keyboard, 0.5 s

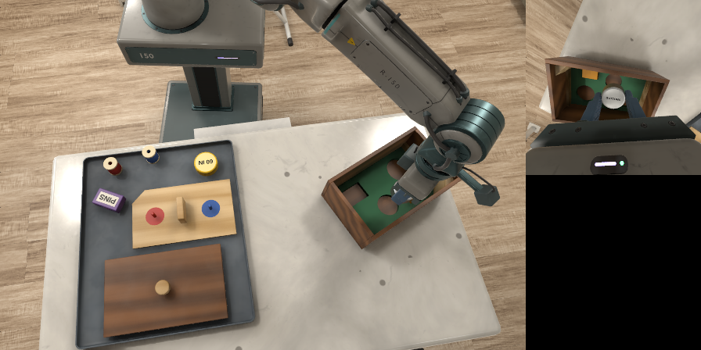R 283 654 243, 0 100 0, -67 0 -74, 42. Camera 772, 1 92 38, 100 -1 0

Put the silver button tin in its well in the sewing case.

> a1 f58 x10
